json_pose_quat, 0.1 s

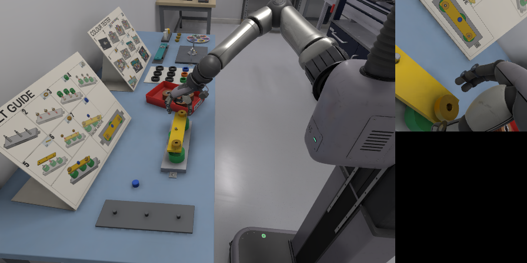R 484 -241 891, 0 0 -100, 99 -10 0, 57, tips 13 5 105, 20 74 106, 5 74 106, -8 34 55. Base. Camera 374 466 1396, 5 -77 -64, -100 -9 3
{"arm": {"position": [0.484, -0.241, 0.891], "rotation": [0.000, 0.742, 0.671, -0.003], "gripper": 0.057, "thumb": [0.013, 0.005, 0.105], "index": [0.020, 0.074, 0.106], "middle": [0.005, 0.074, 0.106], "ring": [-0.008, 0.034, 0.055]}, "base": [0.000, 0.000, 0.000]}

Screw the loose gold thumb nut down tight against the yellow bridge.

{"arm": {"position": [0.476, -0.240, 0.891], "rotation": [0.000, 0.743, 0.669, -0.003], "gripper": 0.049, "thumb": [0.012, 0.010, 0.105], "index": [0.020, 0.069, 0.106], "middle": [0.005, 0.067, 0.106]}}
